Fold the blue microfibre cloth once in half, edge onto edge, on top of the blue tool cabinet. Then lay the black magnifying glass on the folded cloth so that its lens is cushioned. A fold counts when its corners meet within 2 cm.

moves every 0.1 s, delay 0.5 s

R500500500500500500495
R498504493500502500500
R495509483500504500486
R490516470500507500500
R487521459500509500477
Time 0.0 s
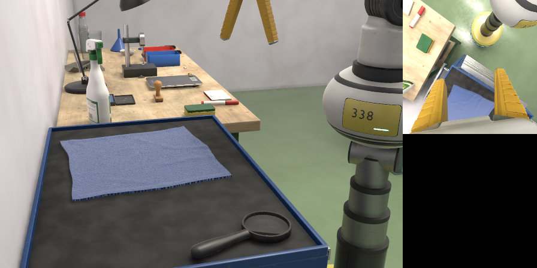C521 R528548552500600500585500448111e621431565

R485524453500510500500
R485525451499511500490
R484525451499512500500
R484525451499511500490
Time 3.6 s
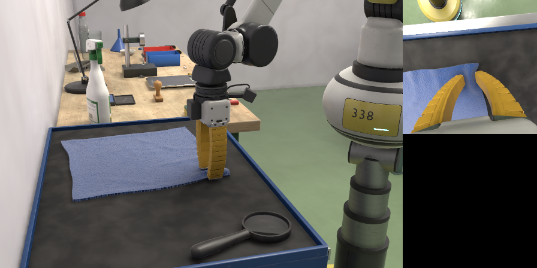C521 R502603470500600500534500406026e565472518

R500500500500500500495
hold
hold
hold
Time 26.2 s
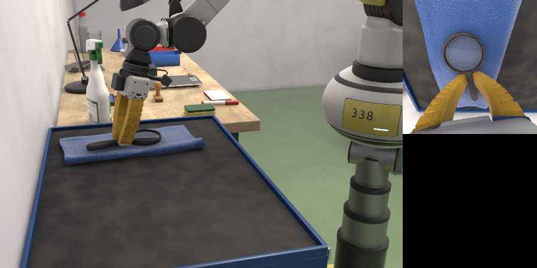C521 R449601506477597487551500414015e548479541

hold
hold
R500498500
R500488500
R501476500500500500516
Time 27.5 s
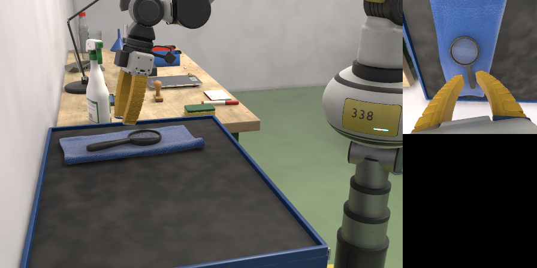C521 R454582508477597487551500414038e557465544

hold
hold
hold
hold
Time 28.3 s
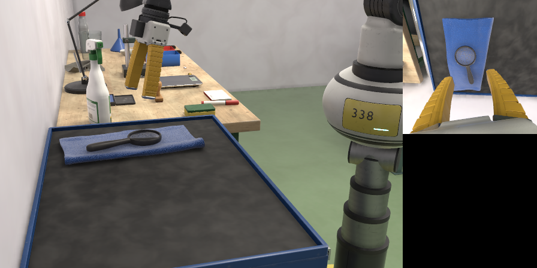C521 R461571511477597487551500414080e565456547

hold
hold
hold
hold
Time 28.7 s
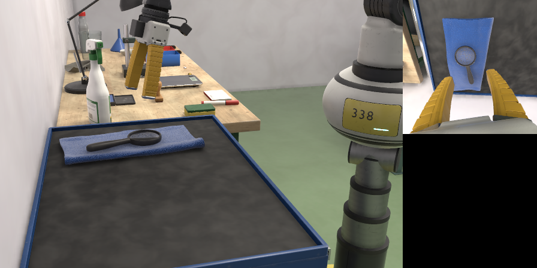C521 R461571511477597487551500414080e565456547

hold
hold
hold
hold
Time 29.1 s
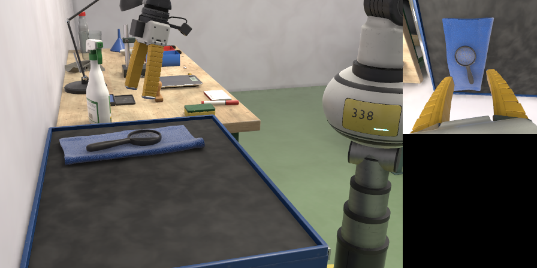C521 R461571511477597487551500414080e565456547

done
